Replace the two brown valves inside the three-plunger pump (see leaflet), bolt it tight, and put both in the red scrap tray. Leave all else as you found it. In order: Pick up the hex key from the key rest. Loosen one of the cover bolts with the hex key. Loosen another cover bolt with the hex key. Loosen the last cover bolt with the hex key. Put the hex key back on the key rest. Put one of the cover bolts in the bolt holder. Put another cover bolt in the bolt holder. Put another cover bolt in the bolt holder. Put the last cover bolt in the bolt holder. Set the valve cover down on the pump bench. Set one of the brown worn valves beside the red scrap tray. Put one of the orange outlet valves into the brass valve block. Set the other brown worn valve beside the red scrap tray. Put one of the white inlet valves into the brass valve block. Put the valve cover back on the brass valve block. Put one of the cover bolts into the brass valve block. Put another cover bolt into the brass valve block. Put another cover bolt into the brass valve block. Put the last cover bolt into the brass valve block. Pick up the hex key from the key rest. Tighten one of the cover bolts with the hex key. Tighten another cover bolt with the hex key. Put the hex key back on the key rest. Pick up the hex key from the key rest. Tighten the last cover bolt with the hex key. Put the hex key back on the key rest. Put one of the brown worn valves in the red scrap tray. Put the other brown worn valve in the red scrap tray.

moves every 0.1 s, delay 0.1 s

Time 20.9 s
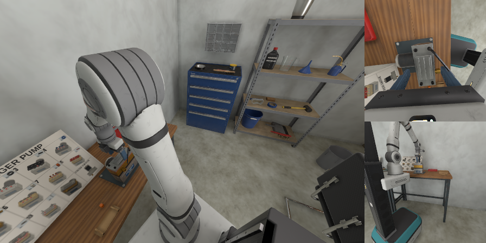C541 R422634339498600499594502467080e481521291 E449540

R521500542500490499500
R505499548500490499500
R488499546500490500500
R477500538500490499500
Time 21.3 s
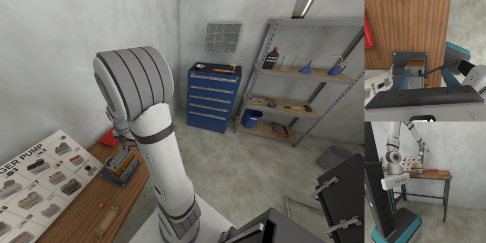C541 R429633356498600498598502481080e478523299 E449540

R471500525501490500500
R472500515501490500500
R482500507501493500500
R492500503500497500500
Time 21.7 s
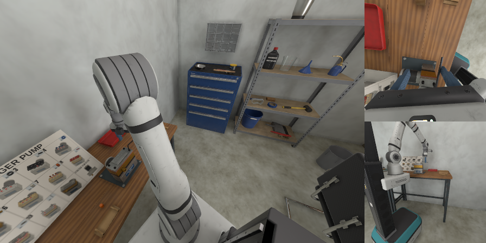C541 R418633365499600498600501495080e470527306 E449540

hold
hold
hold
hold
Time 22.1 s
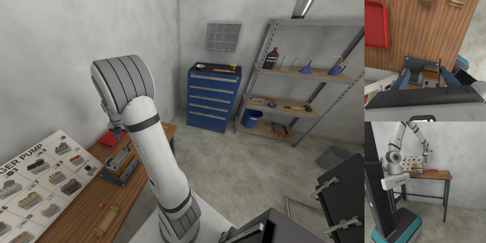C541 R417634366499600498600501496080e470527306 E449540

R495500500500496500500
R487500499500492500500
R477500495500490500500
R470500489500490500500
R466499478500490500500
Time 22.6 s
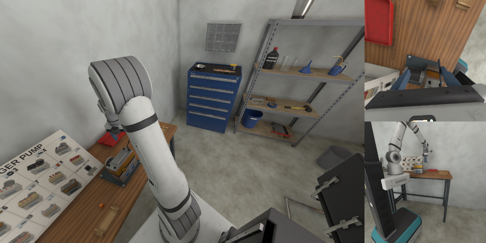C541 R411633364499600498600501506080e466529307 E449540

R467499466500490500500
R477500454500490500500
R491501446500490501500
R509500444500490501500
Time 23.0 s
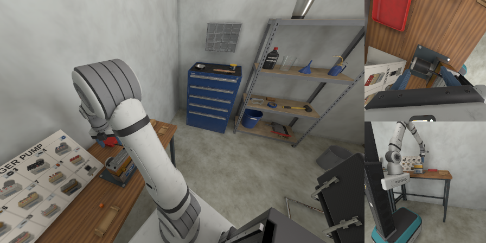C541 R400634349500600498598501520080e464527300 E449540

R524499448500491500500
R539499462499491500500
R549499478499491500500
R553499498499491500500
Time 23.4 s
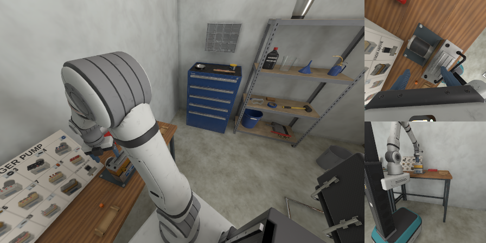C541 R411634331499600498594501533080e477522289 E449540

R550498514500491500500
R539499532500492499500
R527499545500492499500
R508500553500492499500
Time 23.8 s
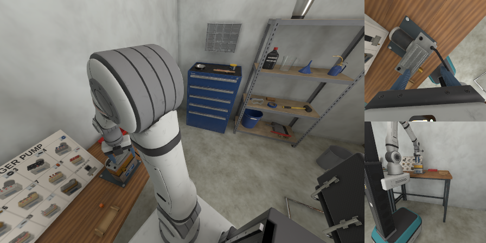C541 R430633341499600498589502545080e484521289 E449540

R491501554500492499500
R472501544500492499500
R458501530500492500500
R449500509501492500500
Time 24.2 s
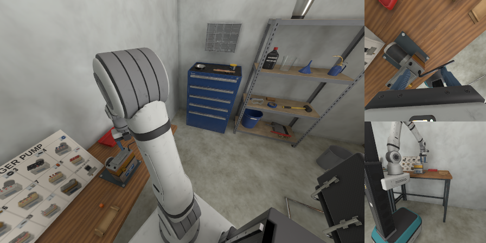C541 R424633357500600497584501554080e474525301 E449540

R447500491501493500500
R454500470501493500500
R466500455500493501500
R485500444500494501500
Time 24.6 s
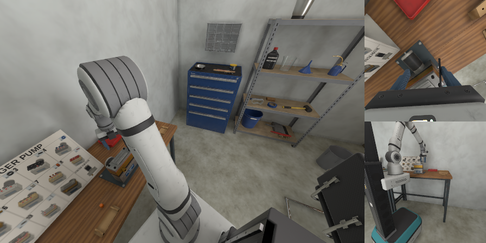C541 R404634351501600498578500562080e466527300 E449540

R503500442500494501500
R524499446500494500500
R539498456499494500500
R551497475499495500500
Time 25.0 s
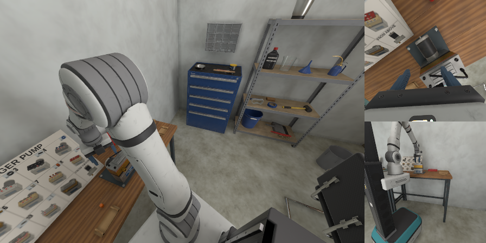C541 R407633329501600499572500569080e475522289 E449540

R556497495499495500500
R554498516500496500500
R546500532500496500500
R530501547500496499500
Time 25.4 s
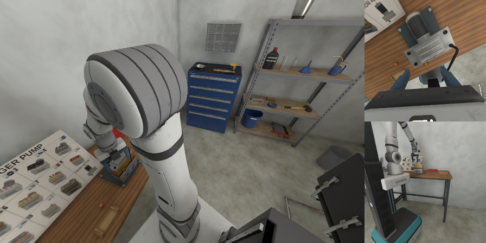C541 R428633329500600498568501574080e488520284 E449540

R513502555500496499500
R491501556500497499500
R474500551500497499500
R458498537
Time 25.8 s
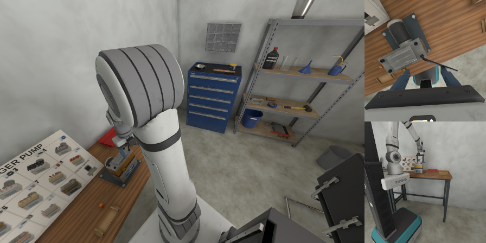C541 R431633349500600498564502577080e480522295 E449540

R451499520501498500500
R453499501501498501500
R460501489
R472501485500499500500
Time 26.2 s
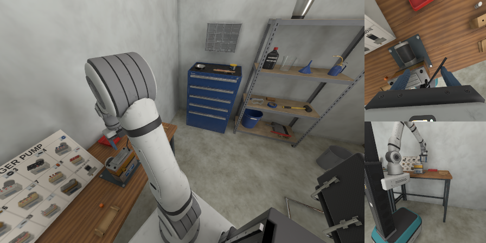C541 R413633355501600498561501579080e469526301 E449540

R484501487
R501499498
R516498508499500499500
R528498506496500496500
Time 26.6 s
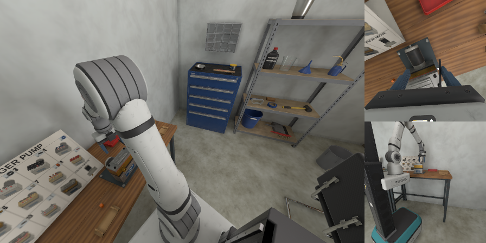C541 R408633352501600498561501579080e468526301 E449540

R534499496494500493500
R534499489494500492500
R529499490495500493500
R518500495496500495500
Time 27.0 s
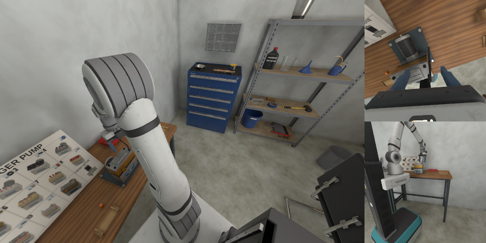C541 R421632351510599491561501579080e472525301 E449540

hold
hold
hold
R500500500500500502460
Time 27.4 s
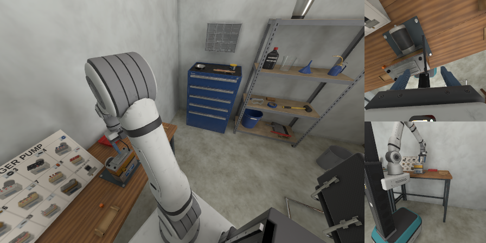C541 R424632350513598488561502579080e472525301 E449540

R501501500500501504460
R502500500500501504460
R501500500500501503460
R500500501500500501460
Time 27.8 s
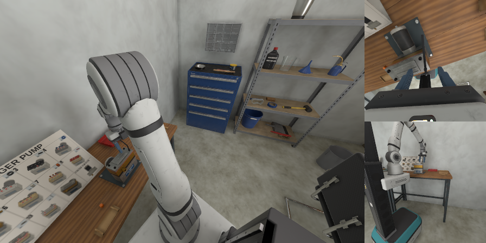C541 R424632350509599488562504579055e474524300 E449540

R500500500500500500460
R500500500500500500460
R500500500500500500467
hold
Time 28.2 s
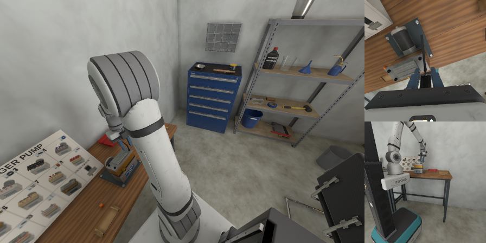C541 R424633350508599488562505579015e474525300 E449540

hold
hold
hold
R501497499505500504500
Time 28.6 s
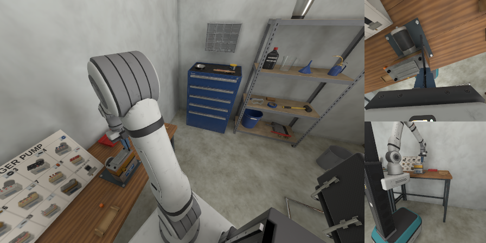C541 R424633350508599488562505579004e474525300 E449540

R501494498510499507500
R497489494509498506500
R491488489504496503500
R481493479501491501500
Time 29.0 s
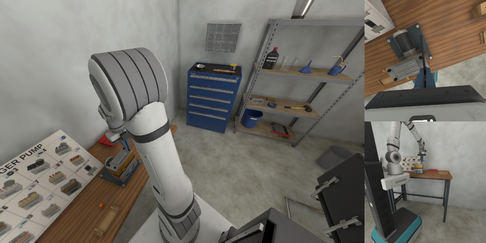C541 R423630348501600498560501580004e479522294 E449540

R475498468500486500500
R471501463499484500500
R470501466499485500500
R474500470499487500500
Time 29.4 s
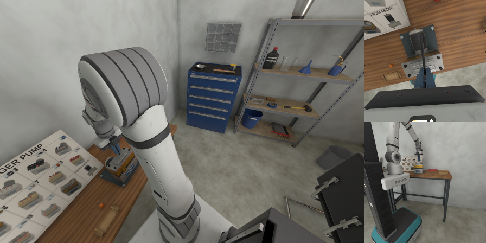C541 R414629336502600498544501590004e477522290 E449540

R480499474500489501500
R489499484
R497499494
R500500499499500500500
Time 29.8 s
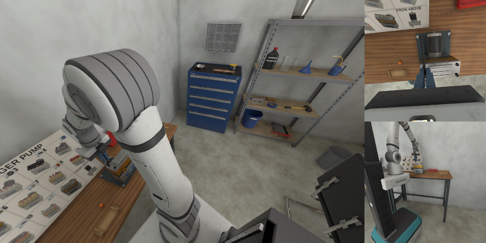C541 R407629327501600499533501594004e475522289 E449540

hold
hold
R500504499501499500500
R501509498
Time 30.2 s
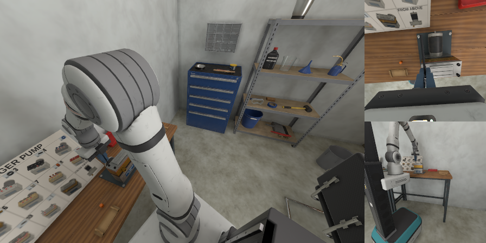C541 R407629327501600498533501594004e475522289 E449540

R500510499500499500500
R500508500
R500505500
R501504499
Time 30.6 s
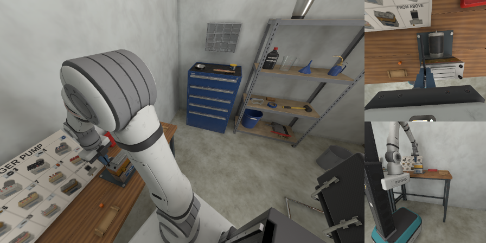C541 R407633327501600498532501595004e473523290 E449540

R501504499
R501505499
hold
hold
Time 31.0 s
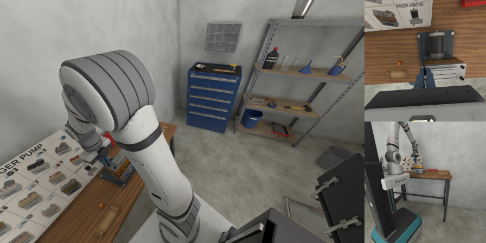C541 R407634326501600499532501595004e473523290 E449540

R501502500500494500500
R501502499500487500500
R501502499500481499500
R501501498500477499500
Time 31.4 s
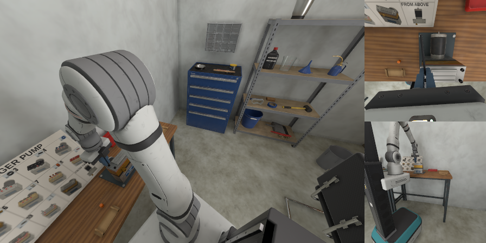C541 R407634326501600499517501598004e473523290 E449540

R501501498500473499500
R501501499500471500500
R501501499500474499500
R500501499500479499500
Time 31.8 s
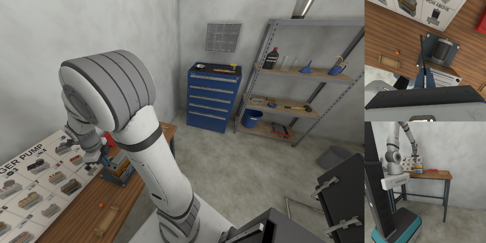C541 R407634326502600500477501597004e473523289 E449540

R500501500500487499500
hold
hold
hold
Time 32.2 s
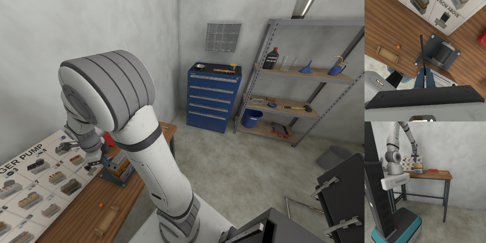C541 R407634326502600500470501595004e473523290 E449540

R500500500
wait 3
R500500500500500500540
R500500500500500500540
R500500500500500500540
R500500500500500500540
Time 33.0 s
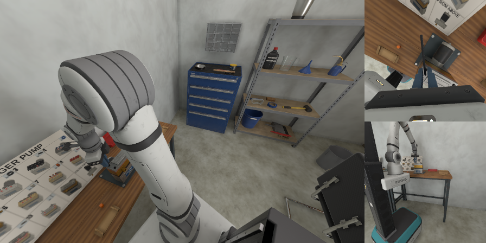C541 R407634326502600500470501595019e473523290 E449540

R500500500500500500540
R500500500500500500540
R500500500500500500538
hold
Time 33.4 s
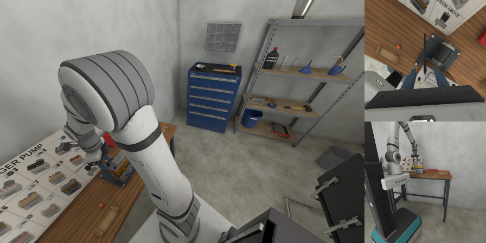C541 R407634326502600500470501595055e473523290 E449540

hold
hold
hold
hold
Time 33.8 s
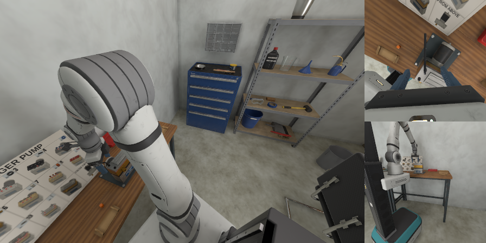C541 R407634326502600500470501595080e473523290 E449540

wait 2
R494500493
R488501485
R481501476
R478501472
